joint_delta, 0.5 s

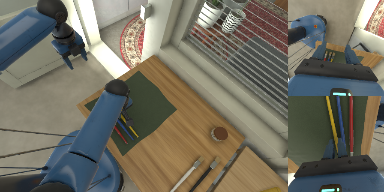R joints -33 7 71 0 -77 -56, 399 -6 40, 0 0 -100, -100 0 0, 16. L joints 8 -9 110 0 -101 -93, 375 259 160, 0 0 -100, 100 9 0, 60. Torso joints 842. Base. Camera 293 -200 679, 35 27 -90, 76 -65 9

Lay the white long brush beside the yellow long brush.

R557458598500445537505
